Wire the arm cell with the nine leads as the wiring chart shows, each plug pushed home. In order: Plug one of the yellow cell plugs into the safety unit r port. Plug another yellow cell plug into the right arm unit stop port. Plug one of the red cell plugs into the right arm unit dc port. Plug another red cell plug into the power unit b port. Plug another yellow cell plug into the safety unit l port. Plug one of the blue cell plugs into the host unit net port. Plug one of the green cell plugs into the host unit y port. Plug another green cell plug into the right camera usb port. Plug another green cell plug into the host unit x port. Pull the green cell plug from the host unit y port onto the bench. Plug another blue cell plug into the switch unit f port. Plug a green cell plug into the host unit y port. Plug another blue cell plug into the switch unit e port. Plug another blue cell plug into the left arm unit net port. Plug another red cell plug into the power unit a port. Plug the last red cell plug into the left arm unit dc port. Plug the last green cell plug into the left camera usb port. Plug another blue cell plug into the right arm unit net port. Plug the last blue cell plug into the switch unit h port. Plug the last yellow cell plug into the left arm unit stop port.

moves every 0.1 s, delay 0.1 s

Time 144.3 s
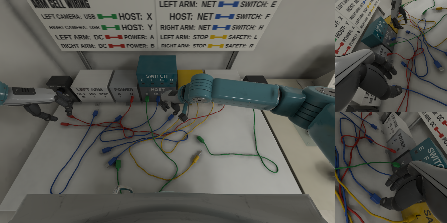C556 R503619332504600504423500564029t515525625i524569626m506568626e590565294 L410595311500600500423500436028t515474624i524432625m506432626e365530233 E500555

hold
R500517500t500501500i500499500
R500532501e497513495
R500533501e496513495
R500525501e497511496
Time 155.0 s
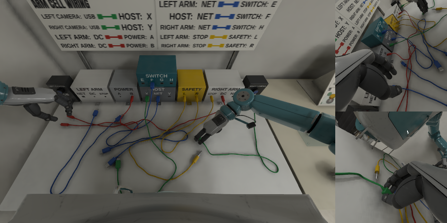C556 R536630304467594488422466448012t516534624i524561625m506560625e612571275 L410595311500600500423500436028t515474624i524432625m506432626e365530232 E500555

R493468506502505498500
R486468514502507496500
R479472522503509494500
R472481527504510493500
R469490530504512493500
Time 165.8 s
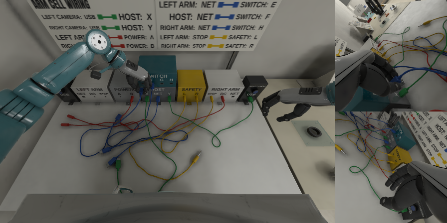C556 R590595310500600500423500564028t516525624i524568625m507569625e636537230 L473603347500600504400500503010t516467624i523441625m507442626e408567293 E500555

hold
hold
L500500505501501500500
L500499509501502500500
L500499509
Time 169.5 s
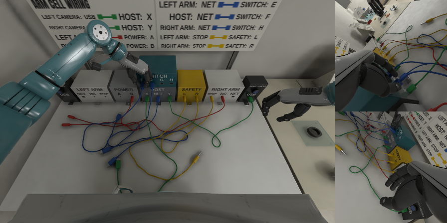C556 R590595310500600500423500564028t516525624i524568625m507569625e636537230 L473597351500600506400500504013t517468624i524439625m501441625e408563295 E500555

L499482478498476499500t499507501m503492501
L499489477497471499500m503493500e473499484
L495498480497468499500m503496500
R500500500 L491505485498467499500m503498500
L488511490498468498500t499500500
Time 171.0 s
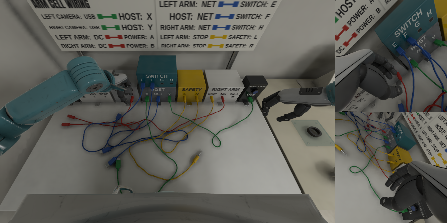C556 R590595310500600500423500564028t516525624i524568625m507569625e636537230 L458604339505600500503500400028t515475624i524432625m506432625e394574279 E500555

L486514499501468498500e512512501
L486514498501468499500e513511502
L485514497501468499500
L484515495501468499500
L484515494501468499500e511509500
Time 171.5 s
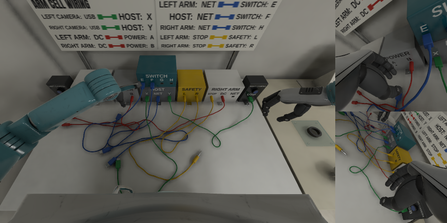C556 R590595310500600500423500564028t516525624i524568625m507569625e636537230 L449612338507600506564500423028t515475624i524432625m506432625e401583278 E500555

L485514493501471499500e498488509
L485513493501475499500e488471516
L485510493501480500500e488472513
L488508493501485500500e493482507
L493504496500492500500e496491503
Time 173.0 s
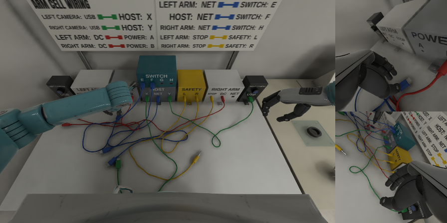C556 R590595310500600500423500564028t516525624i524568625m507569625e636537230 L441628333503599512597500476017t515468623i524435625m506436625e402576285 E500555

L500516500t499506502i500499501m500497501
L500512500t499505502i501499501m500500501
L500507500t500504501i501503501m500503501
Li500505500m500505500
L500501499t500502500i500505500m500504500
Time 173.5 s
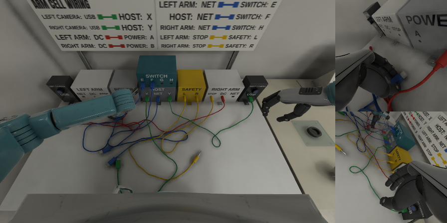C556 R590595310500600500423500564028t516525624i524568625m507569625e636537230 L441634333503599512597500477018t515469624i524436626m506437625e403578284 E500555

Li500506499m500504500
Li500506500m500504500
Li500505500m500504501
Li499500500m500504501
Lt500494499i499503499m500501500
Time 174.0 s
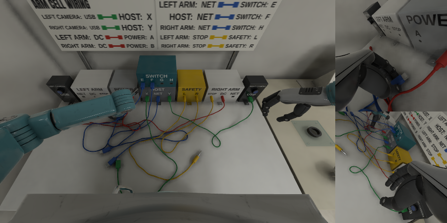C556 R590595310500600500423500564028t516525624i524568625m507569625e636537230 L441634333503599512597500477014t515472624i524443626m507443625e403578284 E500555

Lt501484496i498508497m499505497
Lt502475492i498512496m499509495
Lt503474491i498513495m499511495
hold
Lt503475491i497513495m499511495
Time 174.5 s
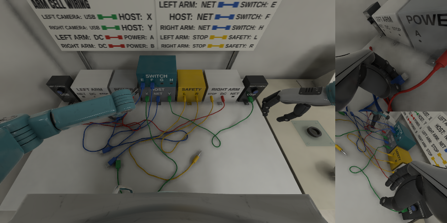C556 R590595310500600500423500564028t516525624i524568625m507569625e636537230 L441634333503599512597500477010t515470624i524444626m506444625e403578284 E500555

Lt503474491
L501500500i497514495
L500493500
L500484500
L497475501t503473490m500513494e494488505
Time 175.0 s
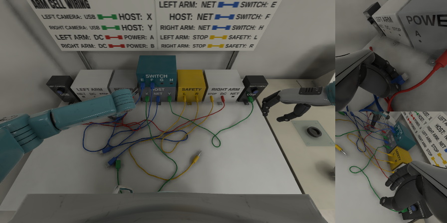C556 R590595310500600500423500564028t516525624i524568625m507569625e636537230 L441633333503599512597500477010t515469624i525445626m506444625e403578284 E500555

L492469502e489477508
L483469503500499500500e483472505
L475471503500498500500e480474499
L466479504499497500500e477480491
L460488505499496500500e476485486
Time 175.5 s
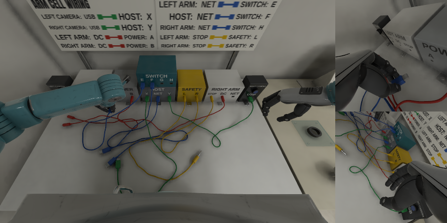C556 R590595310500600500423500564028t516525624i524568625m507569625e636537230 L434618334503599513598500479010t514470624i525445626m509444626e396567285 E500555

L458495506500495500500
L459499506500495500500
L458500506500494500500
L458501507500493501500
L460505510500493501500
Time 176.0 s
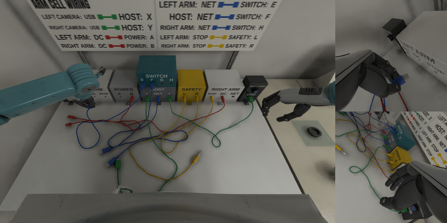C556 R590595310500600500423500564028t516525624i524568625m507569625e636537230 L412615337502599512599499487010t514470624i525445626m509444626e385561278 E500555

L463509513501494500500
L471514516501495500500e500499501
L481517518500496500500
L491516517
L497513513
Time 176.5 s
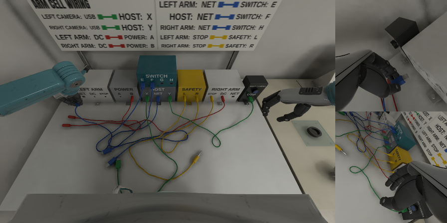C556 R590595310500600500423500564028t516525624i524568625m507569625e636537230 L395621345501599512600499498010t514469624i525445626m509444626e384560277 E500555

L500507506501500501500
L500502502
hold
hold
L500499500501497500500
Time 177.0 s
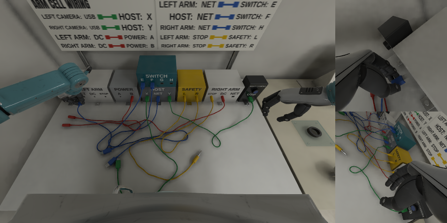C556 R590595310500600500423500564028t516525624i524568625m507569625e636537230 L394624348500599513600500499010t514469624i525445626m509444626e386562279 E500555

L500498501501494500500
L500499503500495500500
L500500504500498500500
L500500505
L500500506
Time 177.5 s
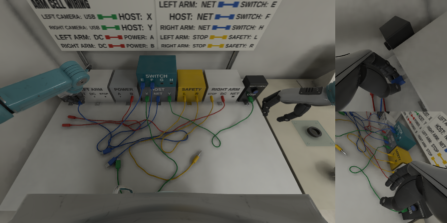C556 R590595310500600500423500564028t516525624i524568625m507569625e636537230 L394624349499599514600500505010t514469624i525445626m509444626e388563280 E500555

L500500506
L500500506
hold
L502499505
L502499504t508473491
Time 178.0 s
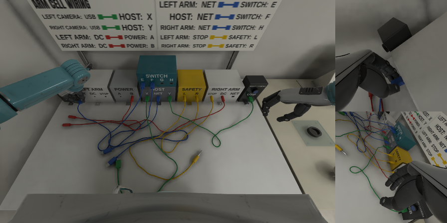C556 R590595310500600500423500564028t516525624i524568625m507569625e636537231 L394624351499599513600500505009t512469624i525446626m509443626e389563282 E500555

hold
hold
L504500504501500506500t508473490m496515492
L505500505501500513500
L506499505501501515500
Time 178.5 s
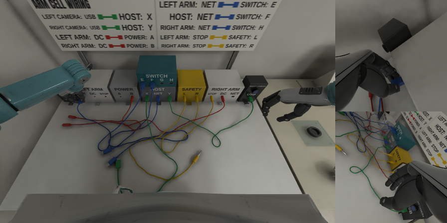C555 R590595310500600500423500564028t516525624i524568625m507569625e636537231 L394624351496599513600504505010t512469624i525446626m508443626e390563282 E500555

L505499504501501513500
L501500503501500502500t510473490
L498501503500500490500
L497501503500500483500e487492492
L496501503501500481500
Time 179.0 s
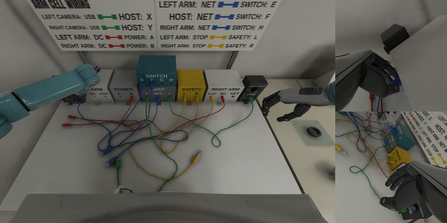C556 R590595310500600500423500564028t516525624i524568625m507569625e636537231 L394624352486598513599513504010t511469624i525446626m503443626e392564284 E500555

L496500503501500482500t511472490i496514494
L497500503501500483500
L497500503501500486500
L498500503501500490500
L501499503501500499500
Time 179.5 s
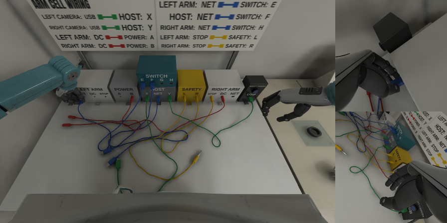C556 R590595310500600500423500564028t516525624i524568625m507569625e636537231 L394625352518598513598481504010t511470625i526446626m503444626e385562278 E500555

L503498503501499508500
L504498503500499514500
L504499503500500515500
L503499503501500510500i495515494m502514493
hold
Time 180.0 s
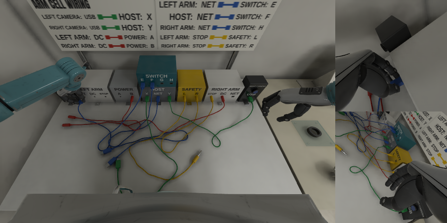C556 R590595310500600500423500564028t516525624i524568625m507569625e636537231 L394624351503599513600496505010t512470625i526446626m503444626e389563281 E500555

hold
hold
L502500500i494515493m499513494
L502500495
L501500492
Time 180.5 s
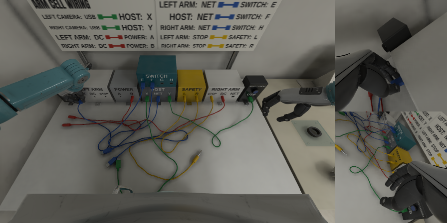C556 R590595310500600500423500564028t516525624i524568625m507569625e636537231 L394624351500599513600500505010t513470625i526447626m507444626e389563281 E500555

L500500490
L500500493
hold
hold
hold
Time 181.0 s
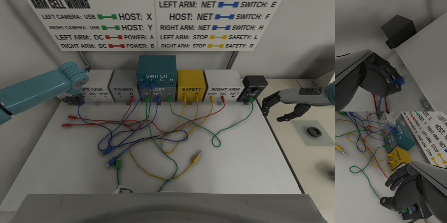C556 R590595310500600500423500564028t516525624i524568625m507569625e636537230 L394624348500599514600499505010t515470625i525446626m507445626e387563279 E500555

L500500504500501500500
L501500508
L501500509500501500500
L500499507
L500499506
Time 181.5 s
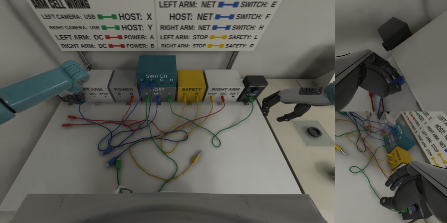C556 R590595310500600500423500564028t516525624i524568625m507569625e636537230 L394624351500599513600500504010t514470625i525446626m507445626e388563281 E500555

L500499507
L500499507
L501499506
hold
hold
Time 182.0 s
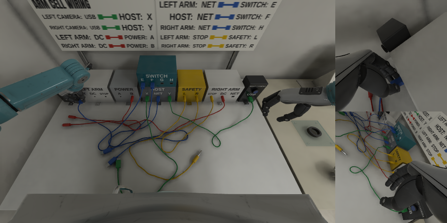C555 R590595310500600500423500564028t516525624i524568625m507569625e636537231 L394624352500599513600500504010t512470625i525446626m507444626e389563282 E500555

L502499501e499496501
L502499497
L502500494
L501501491500500500500
L500500493i494517492m499511494
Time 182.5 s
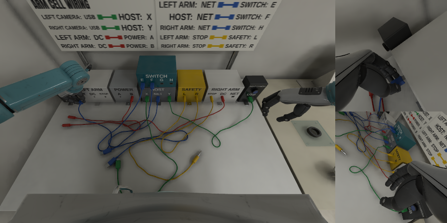C556 R590595310500600500423500564028t516525624i524568625m507569625e636537230 L395624349500599514600500503010t514470625i525446626m507444626e387563280 E500555

hold
Li497516493m498510495
Lt503471489i504512495m498508496
Lt501471489m499510495
Li499516493
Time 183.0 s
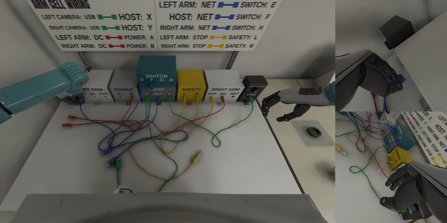C556 R590595310500600500423500564028t516525624i524568625m507569625e636537230 L394624348500599514600500503010t519470625i523444626m506446625e387563279 E500555

Lt499476491m499509495
Lt498480494i496514495m499507497
Lt498480493i496513495
hold
L501500501500504500500m499508496
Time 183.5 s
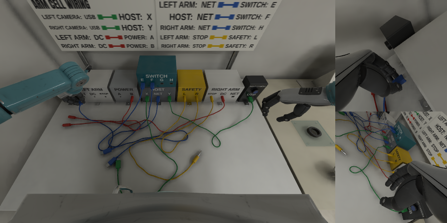C556 R590595310500600500423500564028t516525624i524568625m507569625e636537230 L394624348500599514600500503010t517470625i523445626m507445625e387563279 E500555

L503499502500511500500
L504499502501513500500t498479493i498511495
L503499503
L501500505500502500500
L500500506
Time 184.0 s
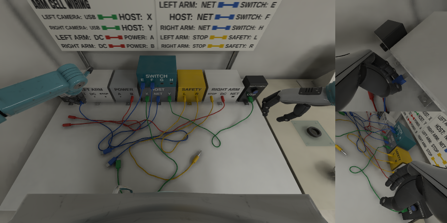C556 R590595310500600500423500564028t516525624i524568625m507569625e636537230 L396624350502599514599500490010t516470625i523445625m506445626e385562278 E500555

L500500507
L500499509t500477492i498511496m499512494
L501499509t501475491i498512496m499514493
Lt503473490i498512495m499516491
hold
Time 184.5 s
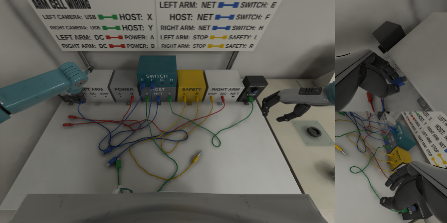C556 R590595310500600500423500564028t516525624i524568625m507569625e636537231 L395624352502599514599500490008t508469624i524448625m506443626e387562279 E500555

L502499503t509473491i497511495m500515493
hold
L501499502
hold
Lt510473490i496511496m496517492
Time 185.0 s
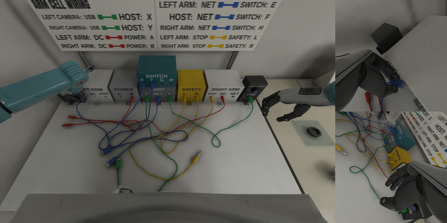C556 R590595310500600500423500564028t516525624i524568625m507569625e636537230 L396624353502599514599500489007t507468624i524449624m509442627e387562280 E500555

Lt510471489i496512495m496518491
L499500503t512465485i495515493m497521489
L497500505500498500500t512464484i496516492
L498500507
L499500508500498500500i494513494m500521489
